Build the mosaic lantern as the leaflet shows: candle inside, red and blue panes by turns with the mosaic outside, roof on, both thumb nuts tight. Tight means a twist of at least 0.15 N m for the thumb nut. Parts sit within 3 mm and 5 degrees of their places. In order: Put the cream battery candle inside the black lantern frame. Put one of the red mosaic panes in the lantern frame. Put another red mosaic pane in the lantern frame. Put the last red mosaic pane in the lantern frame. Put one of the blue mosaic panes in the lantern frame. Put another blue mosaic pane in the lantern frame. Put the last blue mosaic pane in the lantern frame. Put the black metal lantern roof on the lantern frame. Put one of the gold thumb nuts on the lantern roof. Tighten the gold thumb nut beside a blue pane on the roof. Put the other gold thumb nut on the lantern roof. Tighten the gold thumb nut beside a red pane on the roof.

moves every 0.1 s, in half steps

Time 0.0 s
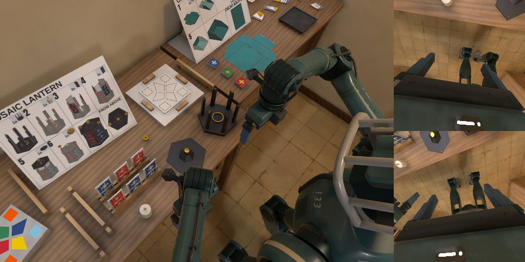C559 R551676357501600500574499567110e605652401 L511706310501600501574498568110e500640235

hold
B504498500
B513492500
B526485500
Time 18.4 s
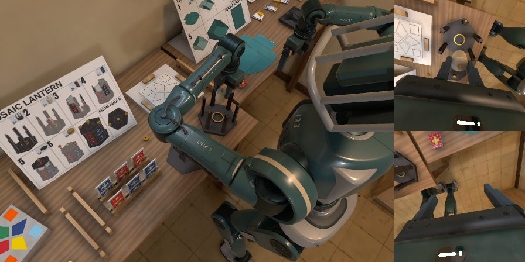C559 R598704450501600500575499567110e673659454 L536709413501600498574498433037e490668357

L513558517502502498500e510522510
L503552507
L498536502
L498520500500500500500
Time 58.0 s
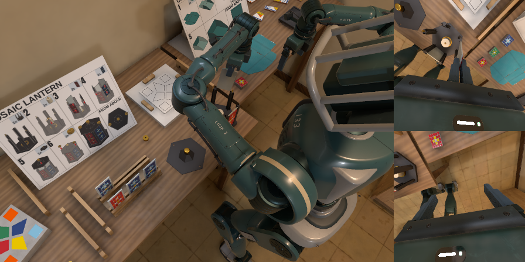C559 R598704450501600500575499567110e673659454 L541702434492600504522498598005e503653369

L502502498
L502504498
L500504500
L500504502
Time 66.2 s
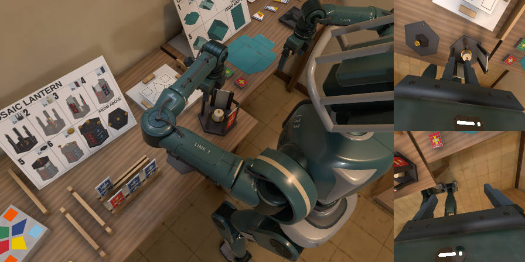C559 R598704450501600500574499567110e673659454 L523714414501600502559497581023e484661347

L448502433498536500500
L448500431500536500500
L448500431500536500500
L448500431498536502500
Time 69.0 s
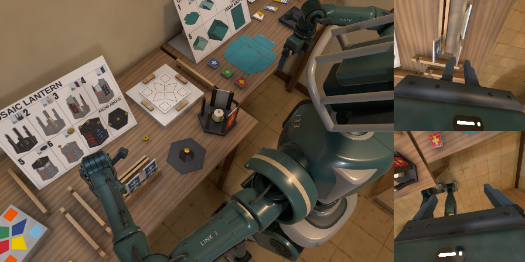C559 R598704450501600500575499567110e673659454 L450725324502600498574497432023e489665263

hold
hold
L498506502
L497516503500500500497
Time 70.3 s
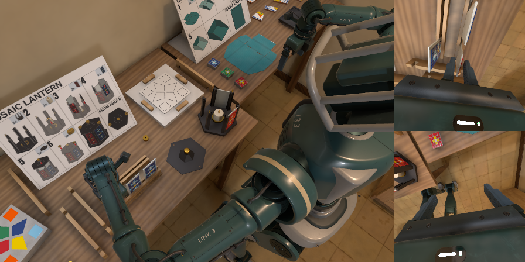C559 R598704450501600500575499567110e673659454 L450733325502600498574498433020e488666264

hold
hold
hold
hold
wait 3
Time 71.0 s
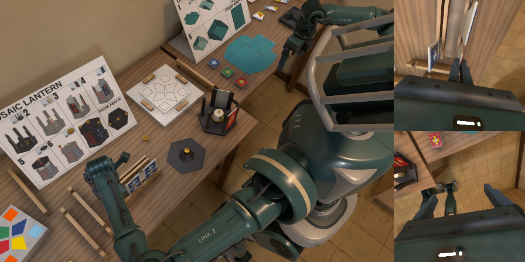C559 R598704450501600500575499567110e673659454 L450733325502600498574498433005e488666264

L502486500
L502468500
L502446500
L500428498
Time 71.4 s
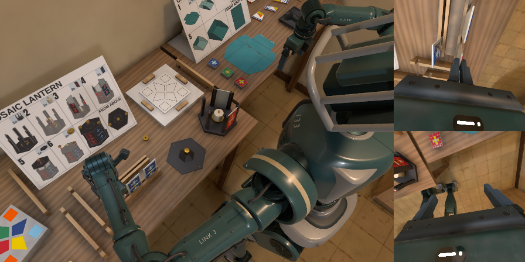C559 R598704450501600500575499567110e673659454 L450726325502600499574498433005e488665263

L500418500500500500500
L497418503
L501422506500502500500
L508430510500506500500
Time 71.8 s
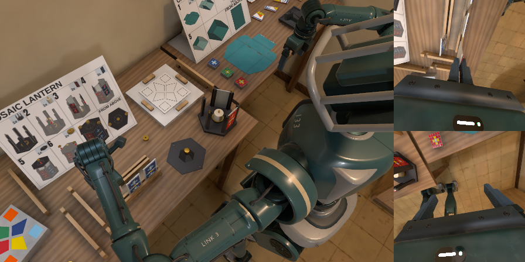C559 R598704450501600500575499567110e673659454 L450708325501600499573498432005e488663264

L518450520500514500500
L527468537500524500500
Re500500498 L534480547500530498500e484490523
L540484550500534498500e486490526
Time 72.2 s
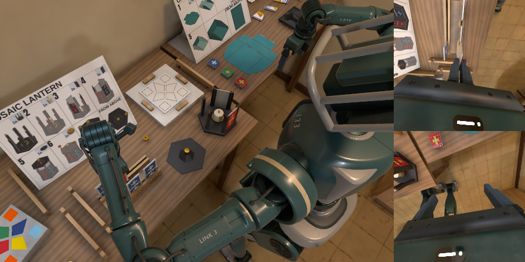C559 R598704450501600500574499567110e673659454 L456700332502600498561498421005e485662268

L542484551500534500500e484494527
L541486552500534500500e483494531
L539488554502536498500
L539492552500534498500
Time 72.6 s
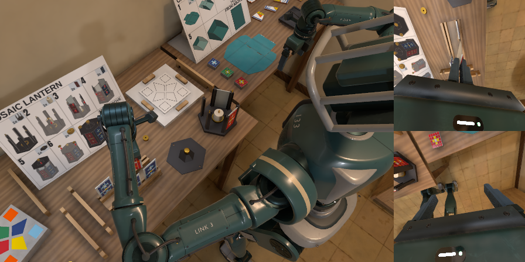C559 R598704450501600500575499567110e673659454 L464697343501600499538498407005e482661275

L539492552500534498500
L539490552500536498500
L538490552500534498500
L537492554500534498500
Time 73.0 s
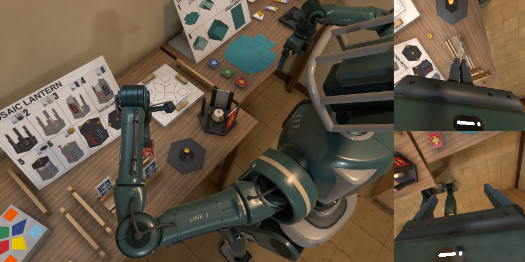C559 R598704450501600500575499567110e673659454 L472695355502600498512498401005e478659285

L539496554500534498500
L541498554500534498500e488486553
L543498553500534498500e490486553
L544496551500534498500
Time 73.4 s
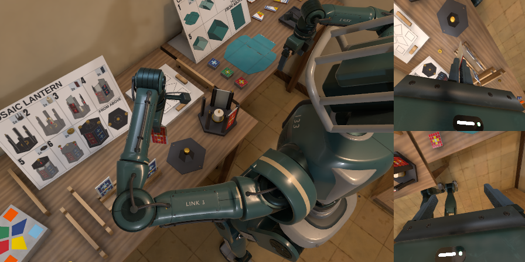C559 R598704450501600500574499567110e673660454 L481694367503600497485497401005e475657297

L542500551500536498500
L538500550500534498500
L538500550500534498500
L542500551500534498500
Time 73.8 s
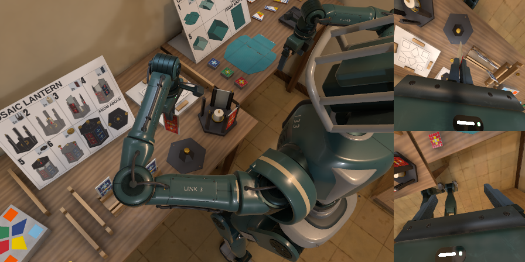C559 R598704450501600500575499567110e673659454 L490694378503600496459498409005e474657310

L542498551500534498500
L542498549500534498500
L540502548500534498500
L540504550500534500500e511492560
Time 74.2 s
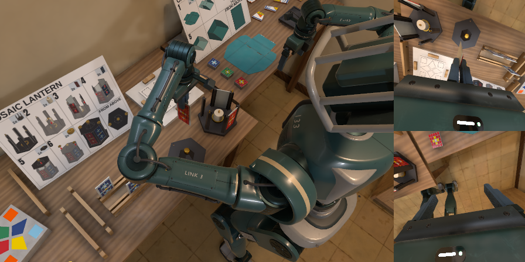C559 R598704450501600500575499567110e673660454 L499694389503600495436498423005e475657323

L539502552498534500500
L538500552498536498500
L538498552500536498500
L538496550500534500500
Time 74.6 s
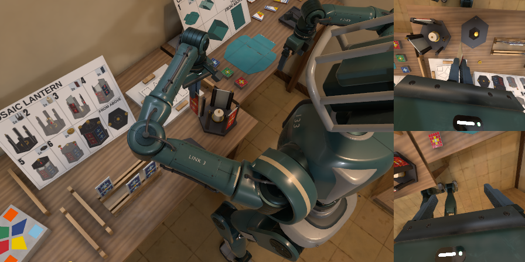C559 R598704450501600500575499567110e673659454 L507695402503600493418498443005e480655337

L538498550498534500500e527488560
L538500552498532500500e531474554
L533512542500528500500e527484545
L528524531500522500500e519502533
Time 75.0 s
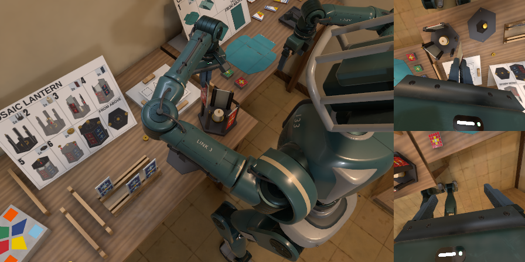C559 R598704450501600500575499567110e673659454 L516695413501600491406497465005e486652349

L517530516500512498500e509510516
L507528506
L502518500
L500506500500500500500
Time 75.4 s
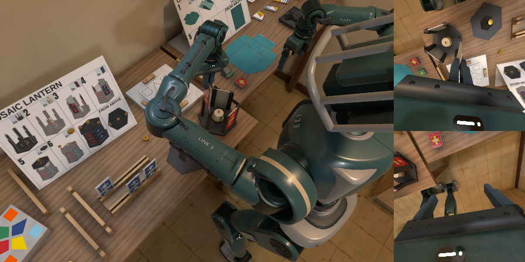C559 R598704450501600500574499567110e673659454 L518701415501600491405498470005e487654352

hold
hold
L500500500
L500506502
L498508502
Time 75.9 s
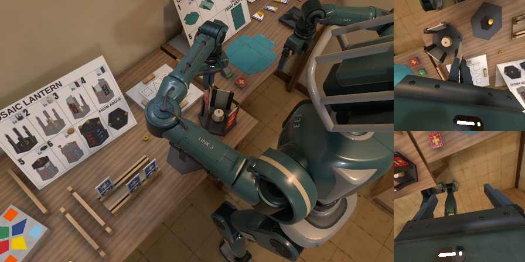C559 R598704450501600500575499567110e673659454 L518702415501600491405498470005e487655352

L498508502
hold
L500504502
hold
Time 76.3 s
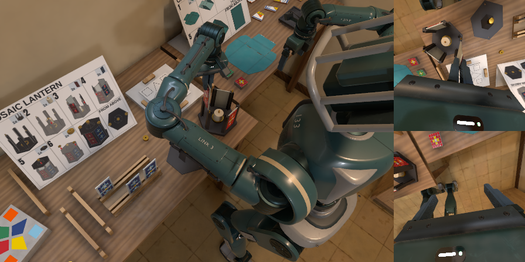C559 R598704450501600500575499567110e673659454 L518703416501600491405498470005e487655352

L499506504
L500508502500500500500
L502510498502500500500
L500500500500500500500
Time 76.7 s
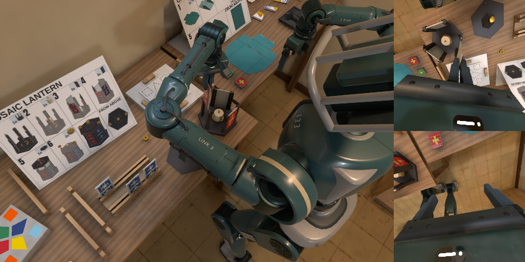C559 R598704450501600500574499567110e673659454 L518703416500600493405498470005e487655352

hold
hold
L500500500
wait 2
L500498500498500500500
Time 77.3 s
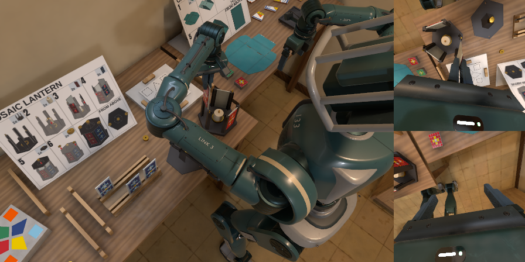C559 R598704450501600500575499567110e673659454 L517703416501600491405498470005e487655352

hold
L503496497498500500500
L504496493496500499500
hold
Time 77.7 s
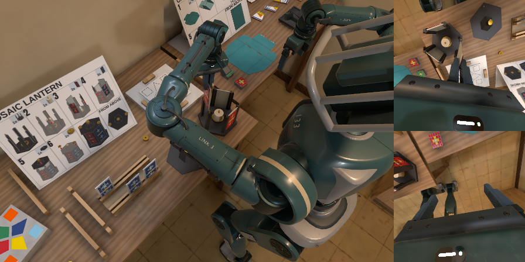C559 R598704450501600500575499567110e673659454 L518702415501599489405498470005e488655353

hold
hold
L500500498
L503500497
L503502497
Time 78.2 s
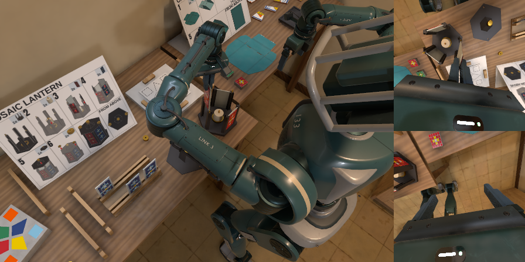C559 R598704450501600500575499567110e673659454 L518702415501599489405498470005e488655353

L500504498
L500504500
L500504502
L499504504
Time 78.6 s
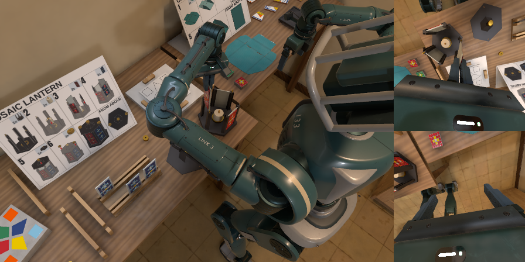C559 R598704450501600500575499567110e673659454 L518703415501599489405498470005e488656353

L499504504
L500504502502500500500
L502504498506500501500
L503504495508500502500
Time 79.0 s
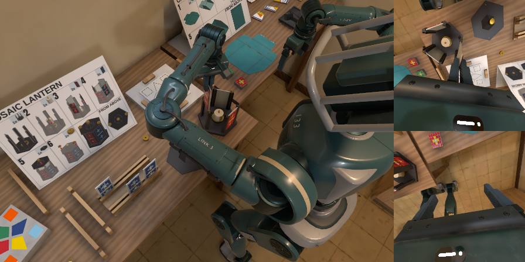C559 R598704450501600500575499567110e673659454 L518704415500600492405498470005e487656352

L502504492508500502500
L504504493508500502500
L504504493508500502500
L502506492508500502500
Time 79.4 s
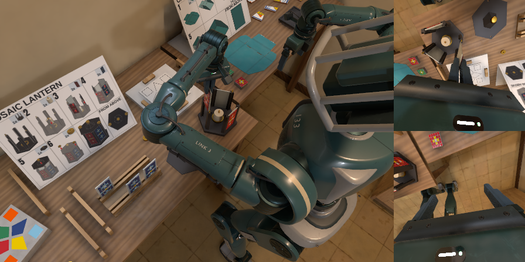C559 R598704450501600500575499567110e673659454 L519705413498600498405498470005e485657349

L501508494
L498510498
L498512498
L500512498
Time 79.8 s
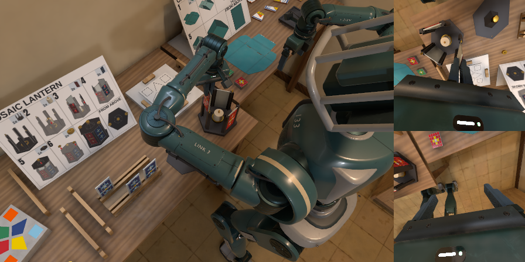C559 R598704450501600500575499567110e673659454 L518707413498600500405498469005e484658347

L500510498
L500510498
L500510498
L500510500
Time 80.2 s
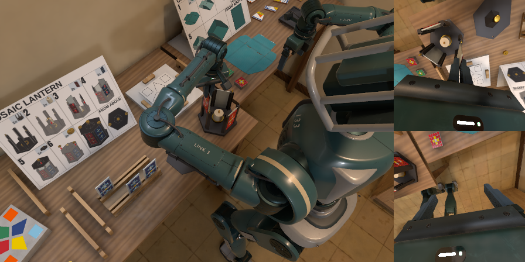C559 R598704450501600500575499567110e673659454 L518710413498600500405498469005e484659347

L500512500
L500512500
L500510500
L500510500
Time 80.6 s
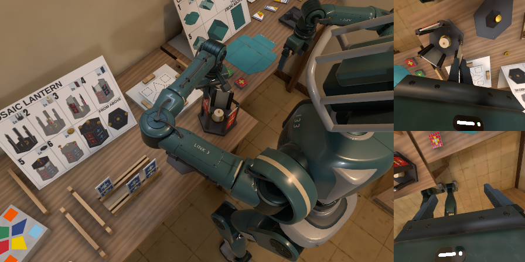C559 R598704450501600500575499567110e673659454 L518712413499600499405498469005e484661348

L500512500
L500512500
L500510500
L500510498
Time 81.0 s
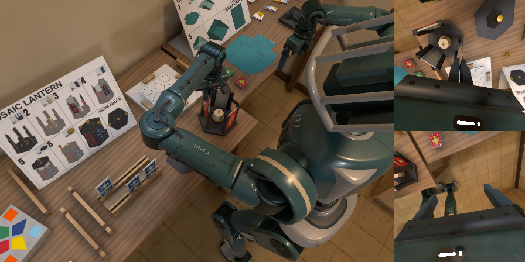C559 R598704450501600500575499567110e673659454 L519715413499600499405498470005e484662348

L500510498
L498510500
L498512500
L498512498e502498502
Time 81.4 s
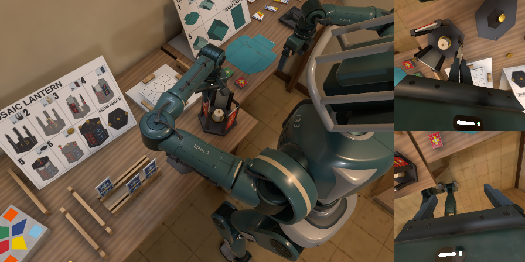C559 R598704450501600500575499567110e673659454 L518718413499600499405499470005e484663348

L498512498
L498510498
L498510500
L498510498
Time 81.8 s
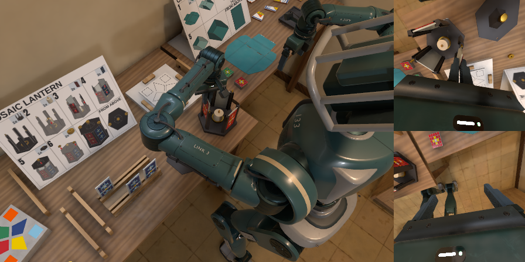C559 R598704450501600500575499567110e673659454 L518720413499600499405499470005e484664347

L500512498
L500512498
L500512500
L500512500
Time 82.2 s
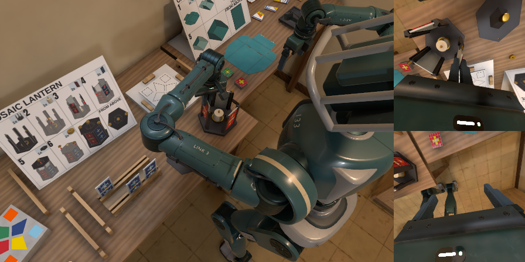C559 R598704450501600500575499567110e673659454 L519722413499600499405499469005e484665348

L500512500
L498510500
L498510500
L498512500
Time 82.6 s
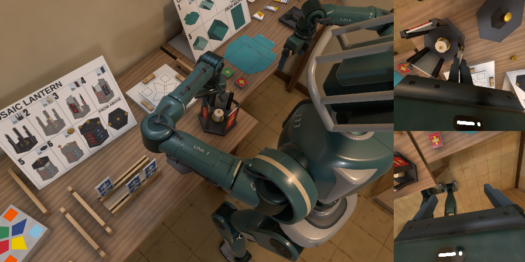C559 R598704450501600500575499567110e673659454 L519725413499600499405499470005e484666348

L498512500
L498512500
L498512498
L498510498
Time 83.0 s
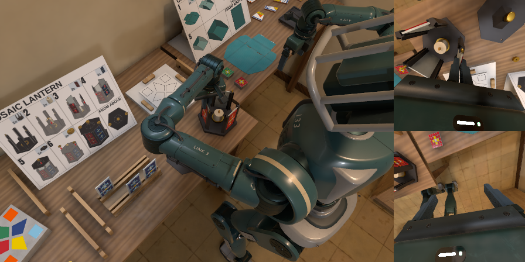C559 R598704450501600500575499567110e673659454 L519728413499600499405499470005e484668348

L500510498
L500512500
L500512500
L498510500
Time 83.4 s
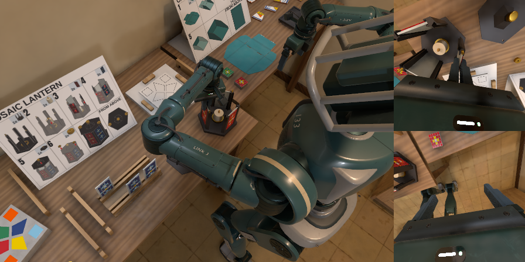C559 R598704450501600500575499567110e673659454 L519730413499600499405498470005e484669348

L498510498
L500512498
L500508498
L500500500
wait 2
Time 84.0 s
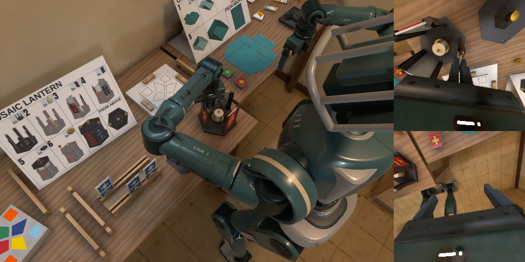C559 R598704450501600500575499567110e673659454 L519731413499600499405498469005e484670348

hold
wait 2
L500500498500500500515
hold
L498500500
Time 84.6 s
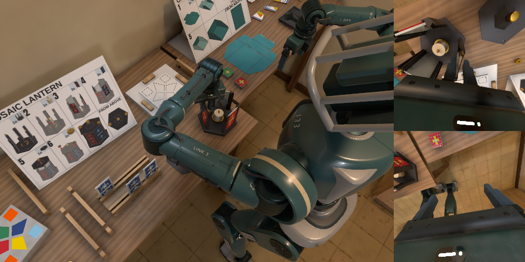C559 R598704450501600500575499567110e673659454 L519731413499600499405498469020e484670348

hold
hold
hold
L500484500
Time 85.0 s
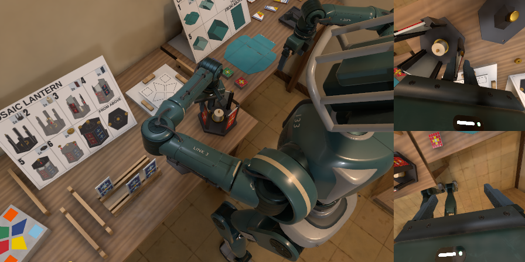C559 R598704450501600500575499567110e673659454 L518731413499600499405498469020e484670348

L500464500
L500440500500500500503
L500426500500498500500
L492438492500488502500
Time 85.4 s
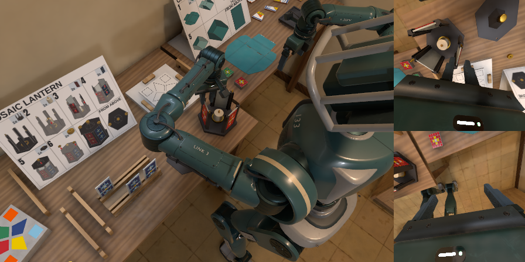C559 R598704450501600500575499567110e673659454 L518717413498600500405498468023e484664347

L484462482500478500500
L478482470500472500500
L473496463500466500500
L472500463500464500500e483496459
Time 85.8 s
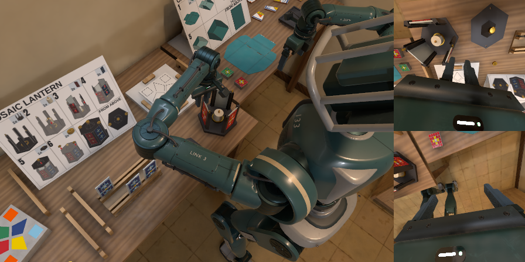C559 R598704450501600500575499567110e673659454 L513714405498600499415498447023e480662341

L472502463498464500500e485494460
L472502463498464500500
L472500461500466500500
L472498463500466500500
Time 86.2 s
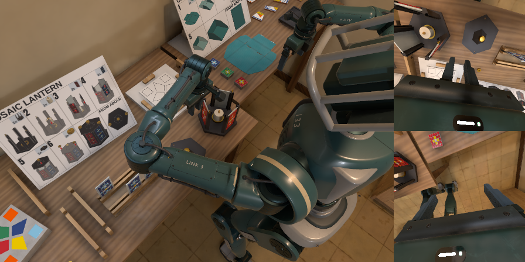C559 R598704450501600500575499567110e673659454 L507714396499600499433498426023e477662331

L472500463500464500500
L473500463500464500500
L474500461500464500500
L472502461498464500500
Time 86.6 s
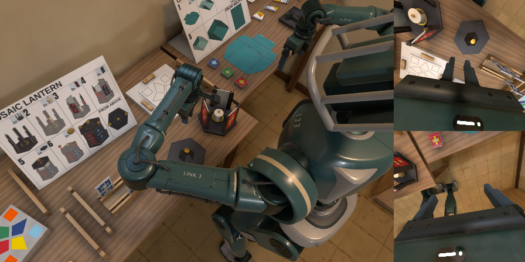C559 R598704450501600500575499567110e673659454 L501714387499600499457499410023e475662321

L472502463498464500500
L473502465500466500500
L473500465500466500500
L473500467500464500500e501494461
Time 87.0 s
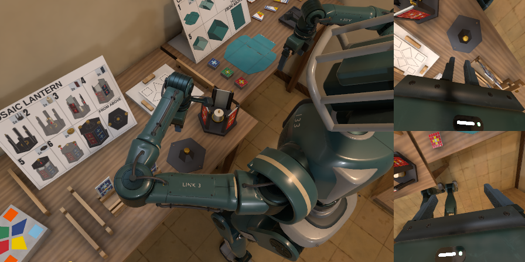C559 R598704450501600500575499567110e673659454 L495714379500600498482498402023e474663311

L473500467500464500500e502490457
L473500465500464500500e503496460
L475500464498464500500
L473498465498466500500
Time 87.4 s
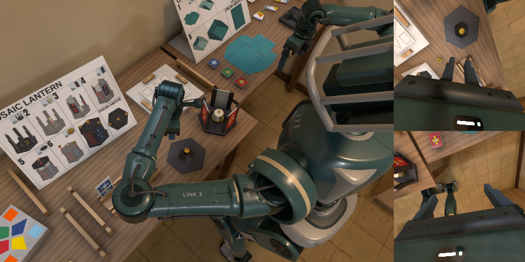C559 R598704450501600500575499567110e673659454 L490714371500600498510498401023e474662302

L471500465500466500500
L472502463500464500500
L473502463500464500500
L472500463500464500500
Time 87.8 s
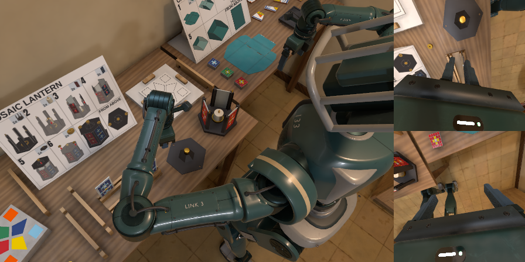C559 R598704450501600500575499567110e673659454 L485714364501600499534498406023e476662292

L470500462500464500500
L472500463498464500500
L473500465498466500500
L473500465500466500500
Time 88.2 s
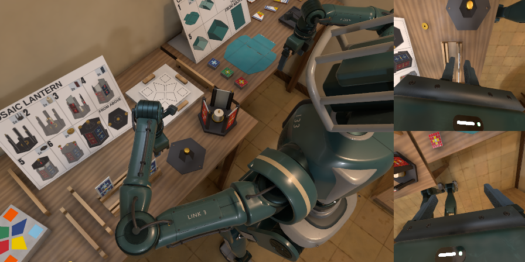C559 R598704450501600500575499567110e673659454 L478714355502600499561498421023e478663284

L475506466500466500500
L481528475500474502500
L486548489500484502500
L493548494
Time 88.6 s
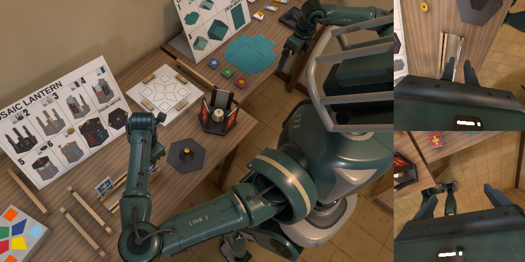C559 R598704450501600500575499567110e673659454 L475721351501600499574498433023e480664279

L498538498
L502522498
hold
hold
hold
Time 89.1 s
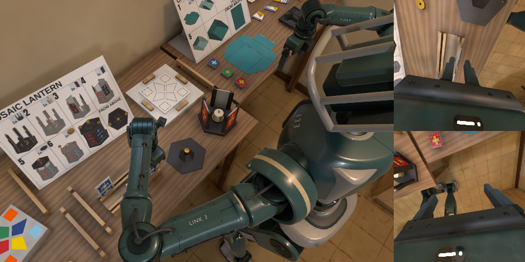C559 R598704450501600500575499567110e673659454 L475725351501600499574498432023e480666278

L500506502
L500516502500500500497
L500528502
L498534502e497498505
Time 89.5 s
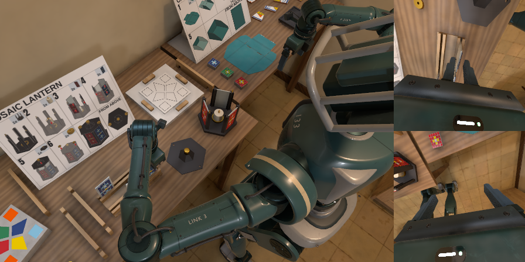C559 R598704450501600500575499567110e673659454 L475729351501600499574498432020e480667279

L498530500e499500504
L500520500
L500512498
hold
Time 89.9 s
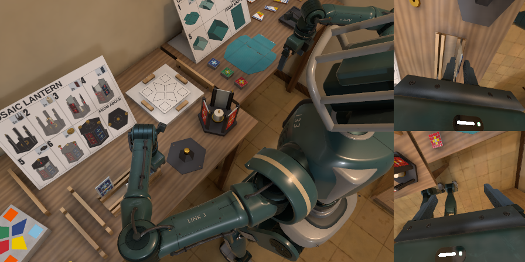C559 R598704450501600500574499567110e673659454 L475734351501600499574498432020e480667279

hold
hold
L500500500500500500480
hold
hold
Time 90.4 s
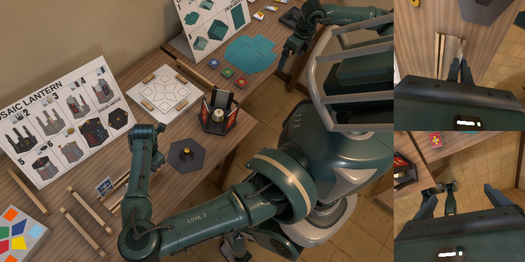C559 R598704450501600500575499567110e673659454 L474734351501600499574498432006e480667279

hold
hold
hold
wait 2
L502484500
